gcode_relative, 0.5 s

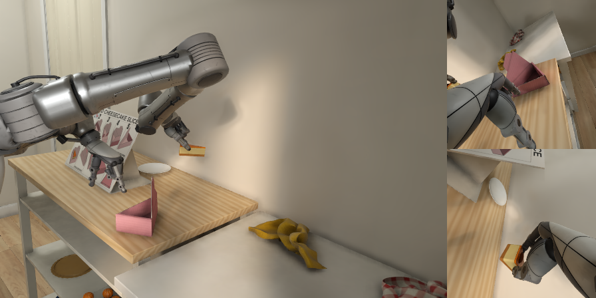R 639 -425 198, 19 -62 -76, 95 30 0, 17, tips 15 26 134, 17 70 135, 7 48 70, -11 46 61. L 428 -225 96, 0 0 -100, 5 100 0, 71, tips 9 10 133, 17 -107 136, 6 -47 81, -11 -43 72. Base. Camera -541 -737 527, 95 14 -27, 16 -98 6

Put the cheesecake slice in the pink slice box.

T1 G91 G1 X-25.4 Y14.8 Z7.9 A0.2 B-0.2 C12.8 S2.4
T2 G91 G1 X0.5 Y0.2 Z-0.2 A0.0 B0.0 C0.0 S71.1
